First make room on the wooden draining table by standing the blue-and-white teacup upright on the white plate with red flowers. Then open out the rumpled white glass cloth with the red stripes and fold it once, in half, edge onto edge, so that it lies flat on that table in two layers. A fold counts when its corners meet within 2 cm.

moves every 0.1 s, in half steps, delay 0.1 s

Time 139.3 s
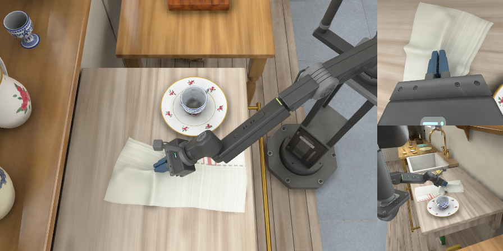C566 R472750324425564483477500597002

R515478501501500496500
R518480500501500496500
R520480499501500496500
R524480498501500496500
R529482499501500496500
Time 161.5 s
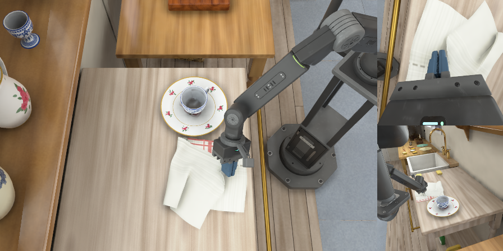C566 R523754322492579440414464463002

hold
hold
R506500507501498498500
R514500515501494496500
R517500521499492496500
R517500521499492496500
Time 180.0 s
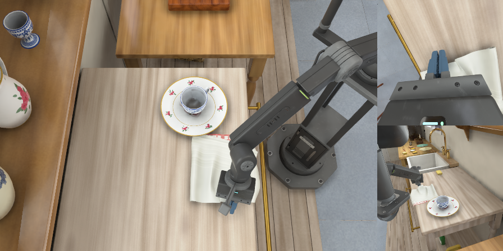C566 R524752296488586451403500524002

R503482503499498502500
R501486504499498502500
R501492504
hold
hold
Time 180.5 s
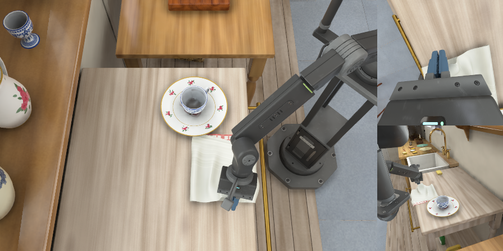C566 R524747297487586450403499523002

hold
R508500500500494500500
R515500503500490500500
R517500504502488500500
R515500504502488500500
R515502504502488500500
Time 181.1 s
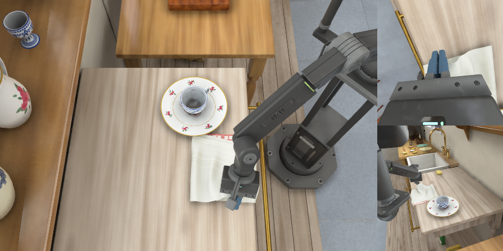C566 R527747297490586450402499517002

R515502504502490500500
R513502503500490500500
R511502502500490500500
R509504504502492500500
R509506504502492500500
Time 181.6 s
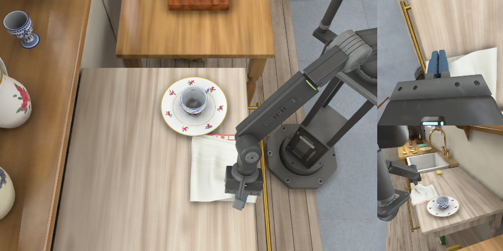C566 R530748298495586450400499508002

R509510504502492500500
R509514504502492500500
R509516504500492500500
R509516502500492498500
R507518502501494498500
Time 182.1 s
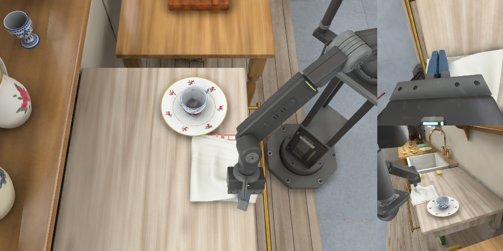C566 R533751299499587451400499500002

R505518503501494498500
hold
R500504500500498500500
hold
hold
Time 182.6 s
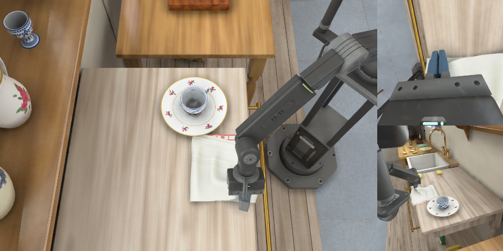C566 R534754300502587451400500496002

hold
R501504498
R501508498
R503510495
R503508495500500500515
R503504497500500500507
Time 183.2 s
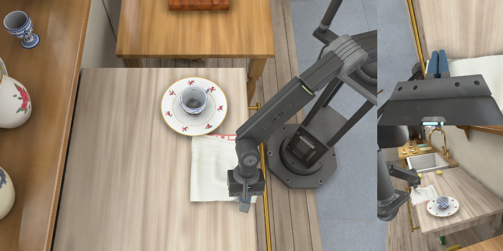C566 R534755299502587451400500496002

R506502499500500500514
R508500500
R508500500500500500519
R508500500
R510500500500500500514
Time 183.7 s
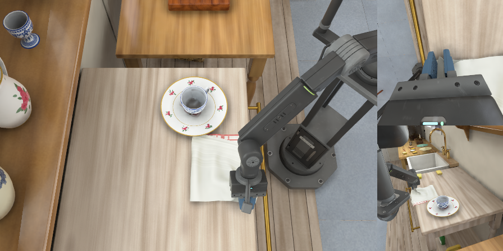C566 R536756299502587451400500496022

R510500500
R509500502500500500509
R509500502
R508500500
hold
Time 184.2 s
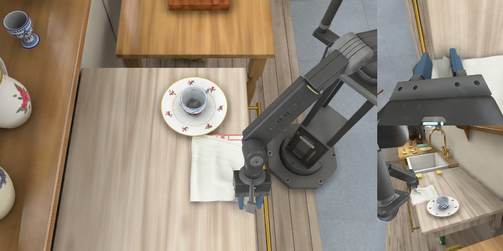C566 R538756299502587451400500496040

R502498500
R502490501
R502482501500500500504
R503474503
R503470503
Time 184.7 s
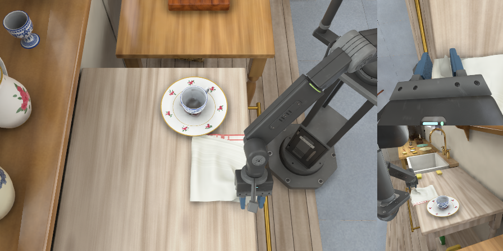C566 R539753299502587451400500496040

R501468504
R501470504
R501472504
R502478501
R502486500
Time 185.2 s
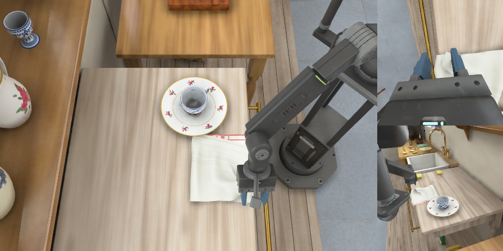C566 R540745300502587451400500496044

R500494500
R500500500500500500503
hold
hold
R500500500
R500500500500500500497
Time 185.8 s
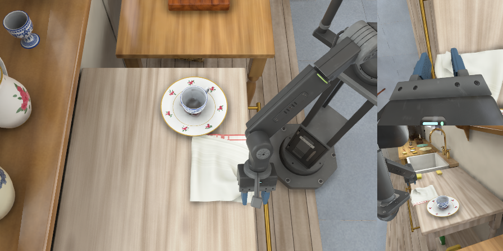C566 R540744300502587451400500496047

hold
hold
R516500500495508489500
R531502501488518476504
R537502501487522472514
R535502502487524472500
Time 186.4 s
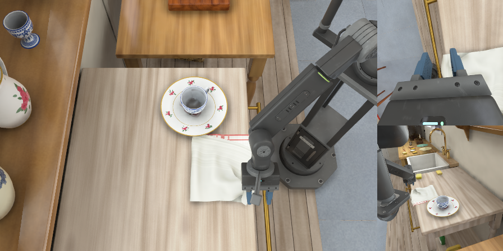C566 R544745300507584446401511504041

R534502504487524472500
R530502505488524474500
R524502507488526474490
R522502507488526476500
R521502509488526476500
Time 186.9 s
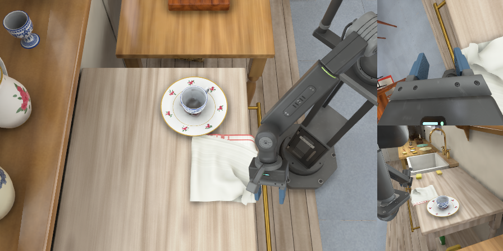C566 R552745301513575435410536524056

R517502510490526476500
R513504511490528478500
R509502512491528480500
R507502513489528480500
R503502512489530482500
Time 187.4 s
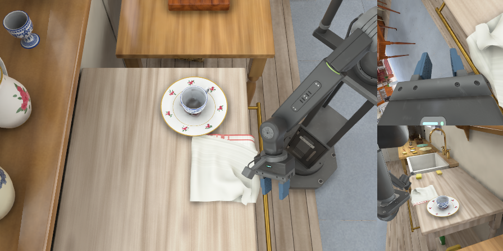C566 R555745304509566425427556540042

R499502513491530481500
R496502515492530483490
R492502516490530484500
R490502517490532486500
R486500518491532488500
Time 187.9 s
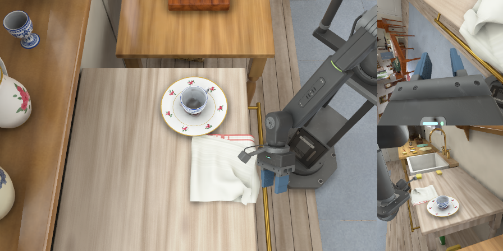C566 R554746309495557418453571552042

R482500519491532488500
R478498518491532488500
R474498519491532490500
R472496519490532492500
R467494518490534492500
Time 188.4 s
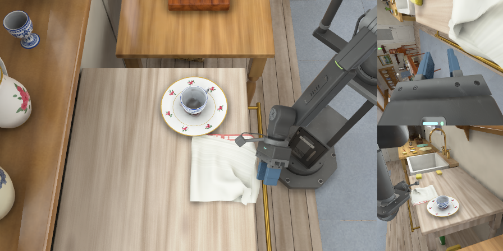C566 R549746313478552417474579556032

R467494516488534495500
R469494516488532495500
R473494517488532495500
R475494516488532495500
R479496515488530495500
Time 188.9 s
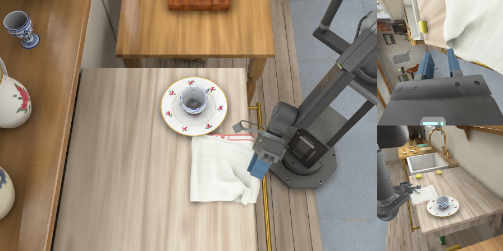C566 R541744318457545422495585552032

R481496515488530495500
R485498514487530497500
R489500513487528497500
R493504514489528497500
R495504514489528497500
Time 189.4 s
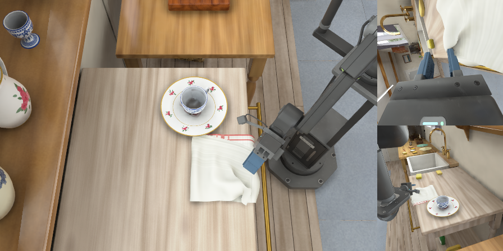C566 R537744322437538432513591539032

R499504513489528497500
R501506512491528496500
R505508511491528496500
R507508513491528496500
R512510516491528498500
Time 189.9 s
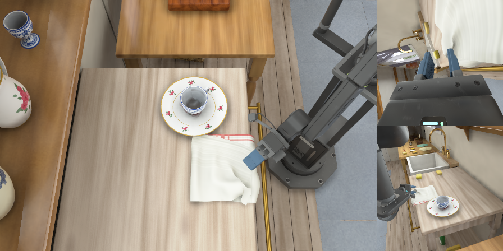C566 R537745325424535445523593527032

R514512515493528498500
R518514516495528497500
R522514515495530497500
R526518514495530497500
R527518516495528497500
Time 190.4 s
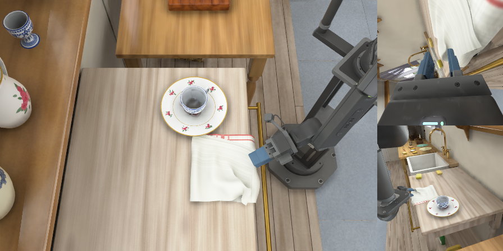C566 R542748329413534465531594514032

R531520517497528497500
R535522518499528496500
R539524517501530496500
R537522518501528496500
R525514510501518498500
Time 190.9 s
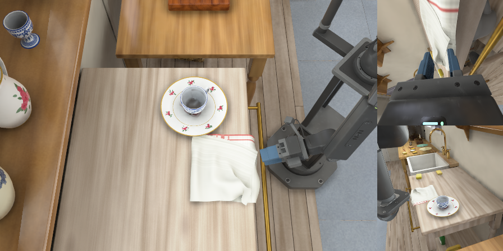C566 R551754334408537488537593504032

hold
hold
hold
hold
R495508505500502500496
R492516510500504500493
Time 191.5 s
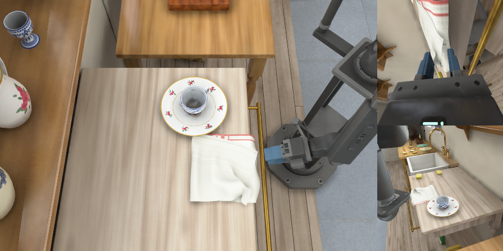C566 R553755335407537494537593503032

R492516510500504502500
R492514508499504502490
R492510508499504502500
R490508509500506502500
R488506509500506502500
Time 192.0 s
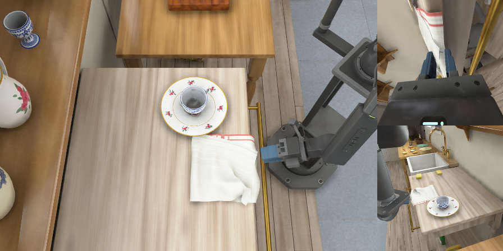C566 R551759338407536497536593501022

R485506508500506502500
R485502506500504502500
R484502504500502502500
R486502501
R488500501
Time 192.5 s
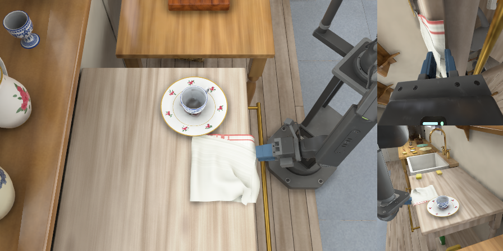C566 R547760339406534501534594500022

R488498501
R488498501
R490498500
R492498500
R494498499
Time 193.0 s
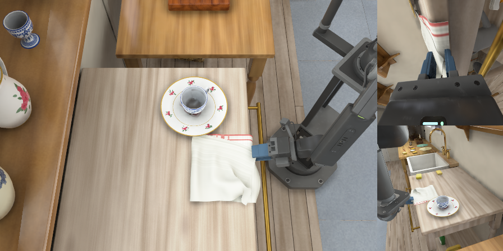C566 R544760339406534501534594500022

hold
hold
hold
R500500500500502500478
hold
R500500500500500500500
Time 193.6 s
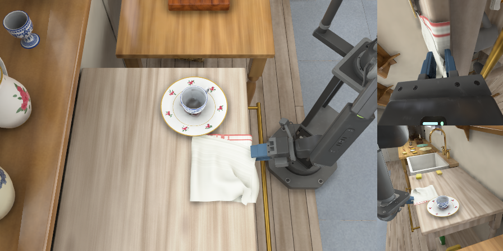C566 R543759339406534502534594499022

hold
hold
hold
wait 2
R500500500
R502498500
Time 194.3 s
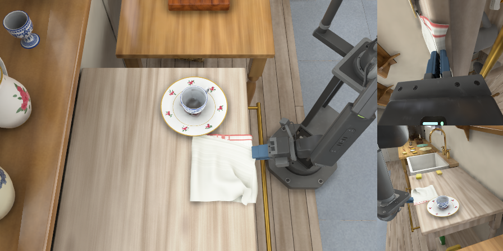C566 R544759339406534501534594499006

R502498500
R500498500
R498496500
R498494499
R496490499
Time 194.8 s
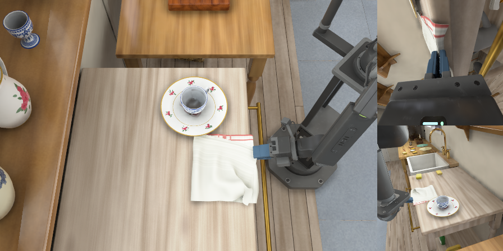C566 R545759339406535501535594499003

R494486499500498500500
R494482501
R494480501500498500500
R494482501500498498500
R497482503500498498500
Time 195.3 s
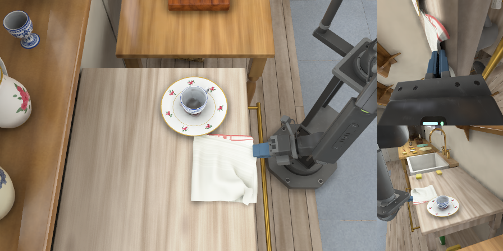C566 R544755339406535500535594500003

R497482503500498498500
R496482501500498498500
R496486501500498498500
R498488500
hold
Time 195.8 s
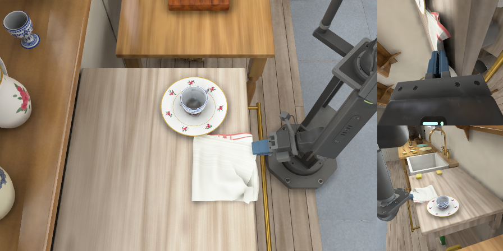C566 R543751340407537498537593500003

R500498500
hold
hold
R504506501500500502500
R508512500499500506500
R510514500500500510500
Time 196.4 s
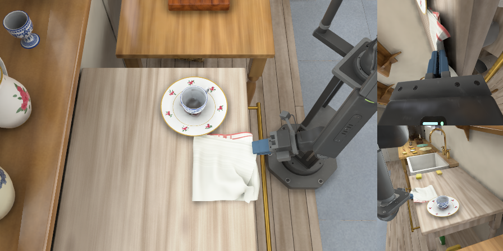C566 R543751340407536498536593500003

R508512498500500510500
R506512501500502510500
R504512499500502510500
R504514499500502508500
R504512499500500508515
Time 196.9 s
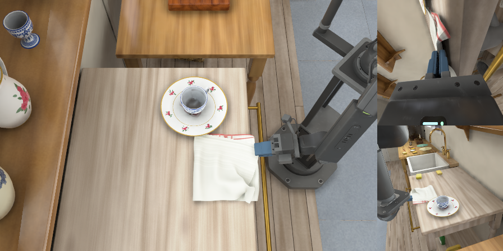C566 R545754340404527499527596500003

R502506500499500506512
hold
hold
hold
hold
